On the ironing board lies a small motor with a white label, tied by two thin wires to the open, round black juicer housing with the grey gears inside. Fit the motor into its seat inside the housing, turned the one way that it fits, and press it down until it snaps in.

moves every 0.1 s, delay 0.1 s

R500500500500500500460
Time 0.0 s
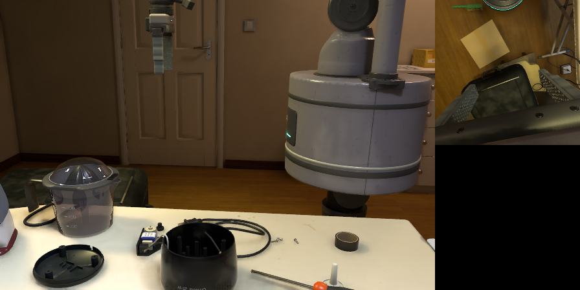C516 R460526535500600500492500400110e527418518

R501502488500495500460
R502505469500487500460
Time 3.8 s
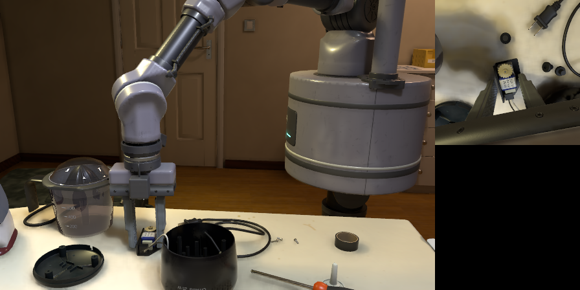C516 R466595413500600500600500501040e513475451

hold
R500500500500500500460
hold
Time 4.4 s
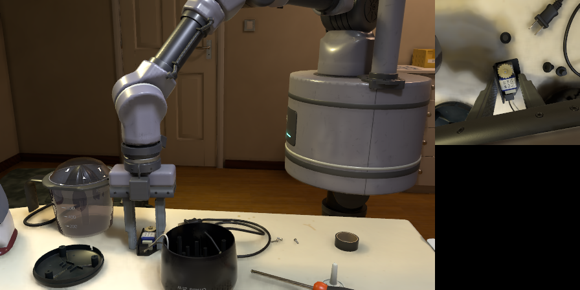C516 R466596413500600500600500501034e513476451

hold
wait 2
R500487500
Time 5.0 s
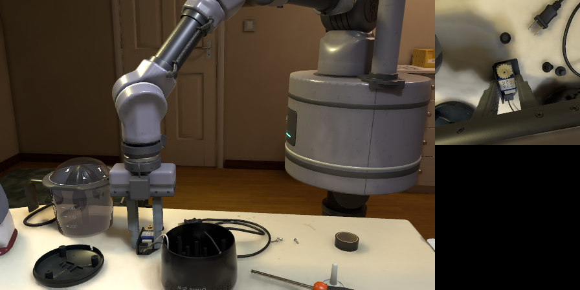C516 R466594413500600500600500501029e513474451

R505469496500479500500
R509471492501473500500
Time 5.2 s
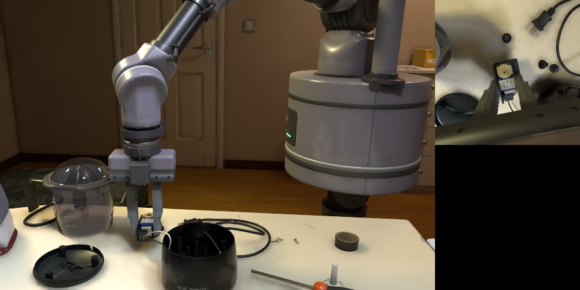C516 R466587413500600499600500507029e514468451

R513474490501471500500
R517479486500471500500
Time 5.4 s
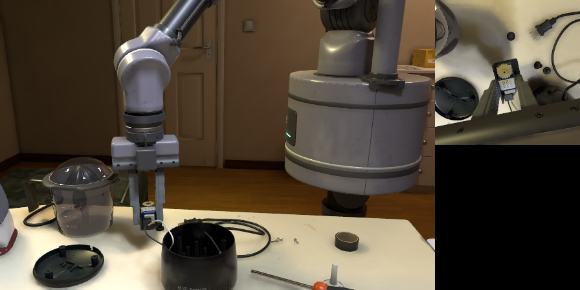C516 R468581411500600500596500527029e516462451

R520485483500472499500
R522492481501472499500
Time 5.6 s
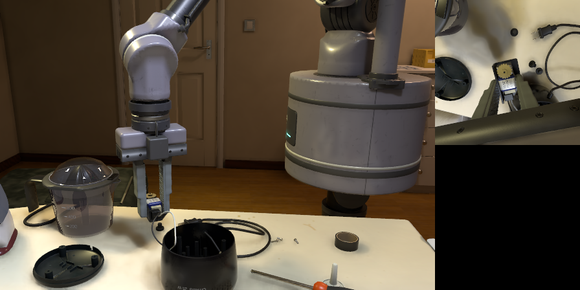C516 R472576408499600500588501547029e519458450

R523498480500471500500
R524500479500471500500
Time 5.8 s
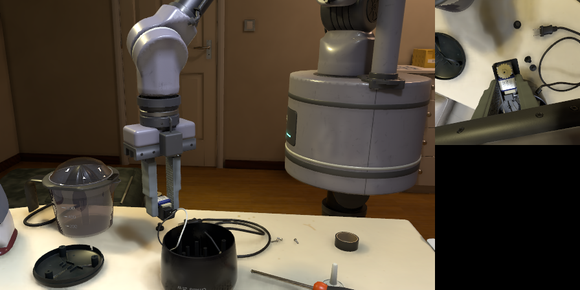C516 R477574404500600500576500565029e522456447

R524500480500472500500
R523500481500472500500
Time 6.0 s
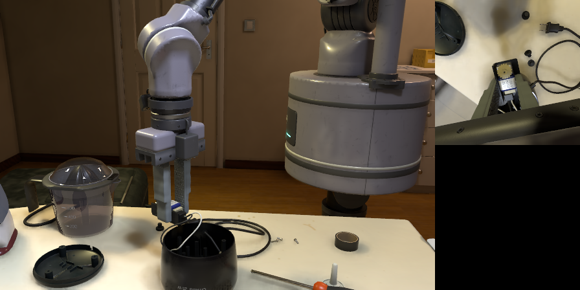C516 R482574400500600500559500580029e525456445

R522500482500473500500
R519500485500477499500
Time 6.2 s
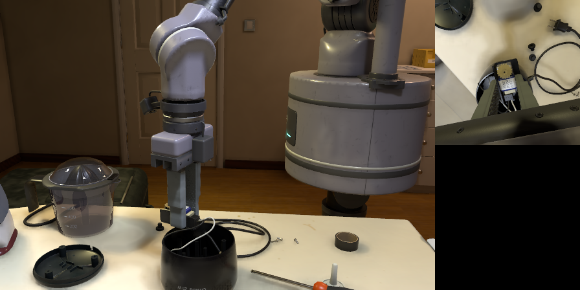C516 R487574395499600501541500591029e527456442

R515500488499482499500
R508500494499490500500
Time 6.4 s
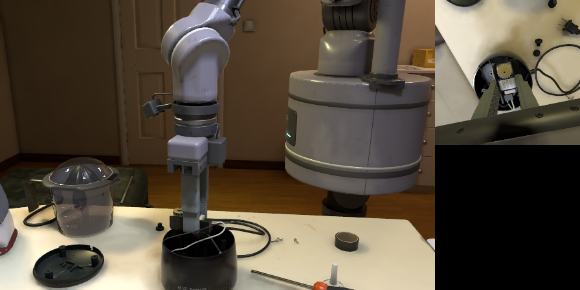C516 R491574392499600501523499597029e530456440

R503499498
hold
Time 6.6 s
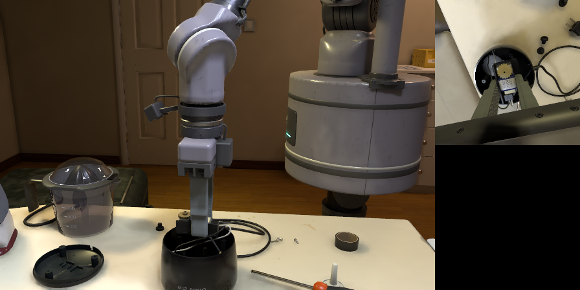C516 R493575390500600500515500599029e531456439

hold
R501505497493499500500
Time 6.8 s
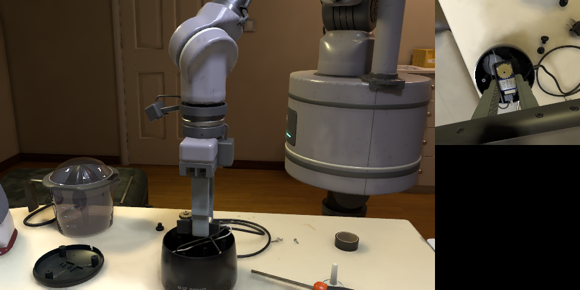C516 R493574390499600500514500599029e531456439

R502511495486499501500
R501514497487499501500
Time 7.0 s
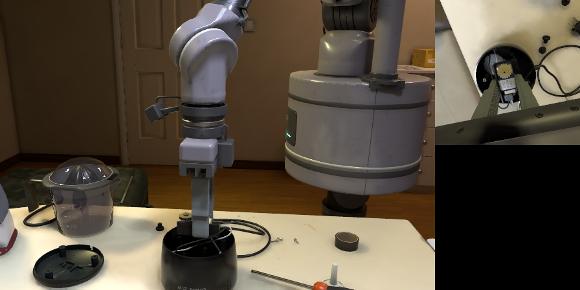C516 R494575389499600496514504599029e531455440

R500515499491500501500
R499514499
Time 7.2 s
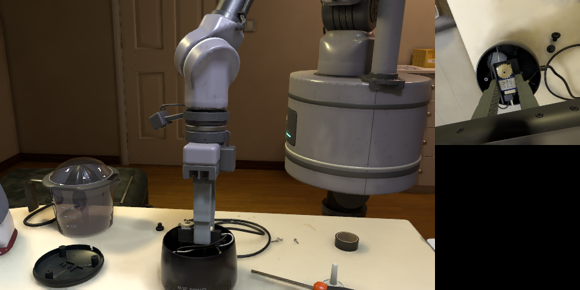C516 R494578389499599486513514598029e530454441

R500511501
R501506504
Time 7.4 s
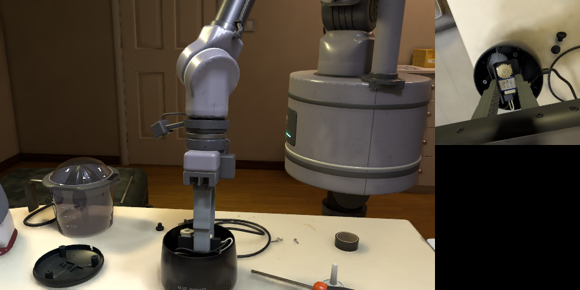C516 R494582388498598482513518598029e529455442

R501502506
R501501505505500499500
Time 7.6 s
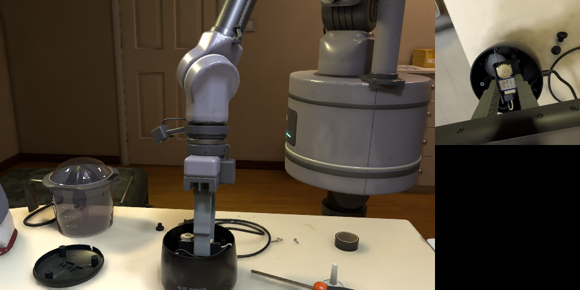C516 R494583389498598482513518598029e528456441

R500502502511500498500
R500503500513500499500
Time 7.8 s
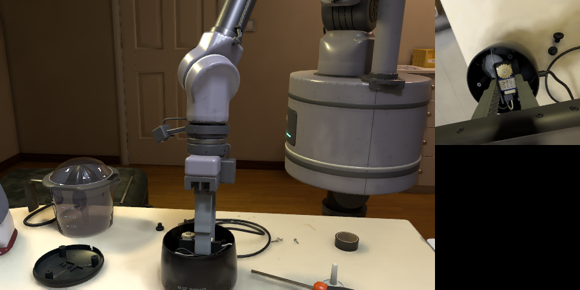C516 R494583390499599485513515598029e528456441

R500503500511500499500
R500505500507500499500
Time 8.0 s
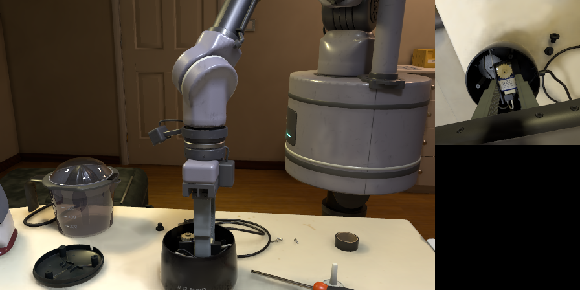C516 R494584390500600495513505599029e529460439

R500508500
R500511500
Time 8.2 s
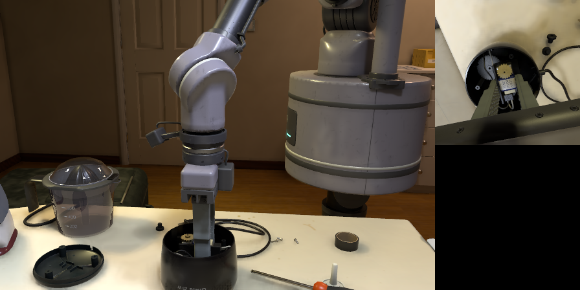C516 R494584390501600501513499599029e530464438

R500514500
R500515500
